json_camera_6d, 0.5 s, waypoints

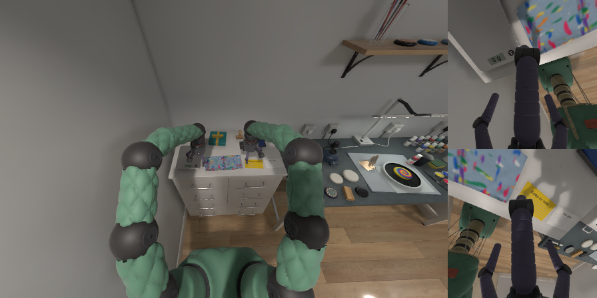R 163 44 936, 10 61 78, 42 -74 53, 102. L -155 64 917, -11 63 77, 99 0 14, 102. Camera 859, 0 -67 -74
{"right": {"position": [0.163, 0.044, 0.936], "rotation": [-0.901, -0.280, 0.332, 0.423, -0.737, 0.526], "gripper": 0.102}, "left": {"position": [-0.155, 0.064, 0.917], "rotation": [-0.089, -0.779, 0.620, 0.990, -0.001, 0.140], "gripper": 0.102}}

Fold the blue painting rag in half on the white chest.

{"right": {"position": [0.172, 0.030, 0.929], "rotation": [-0.900, -0.255, 0.353, 0.423, -0.707, 0.566], "gripper": 0.102}, "left": {"position": [-0.166, 0.051, 0.909], "rotation": [-0.089, -0.739, 0.667, 0.991, 0.003, 0.136], "gripper": 0.102}}
